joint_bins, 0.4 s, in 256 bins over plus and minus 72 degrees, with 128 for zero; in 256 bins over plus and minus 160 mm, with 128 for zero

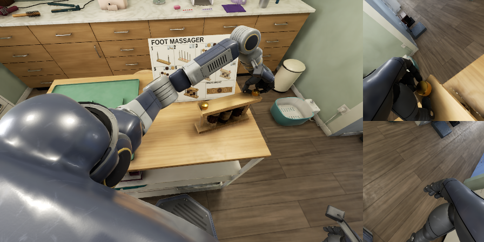R joints 35 -10 0 136 0 -101 0, 276 -329 888, -17 12 -98, 80 -56 -21, 96, tips 15 -12 123, 21 106 124, 4 106 125, -13 107 122, -28 104 102. L joints 14 70 -50 62 64 -78 -21, 618 27 1016, -1 0 -100, -56 83 1, 20, tips 17 -22 106, 17 -72 108, 6 -43 74, -10 -40 66, -21 -40 58. Torso joints 596. Base. Head 33 56. Camera 93 40 1445, 47 31 -83, 55 -83 0

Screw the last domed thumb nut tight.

128 128 128 128 128 128 128 255 128 128 128 128 128 128 128 128 128 128 128 128 128 128 128 123 126 117 148 77 115 225 55 128 128 128 128 128 128 128 128 128 128 128 128 128 128 128 128 128 128 128 128 128
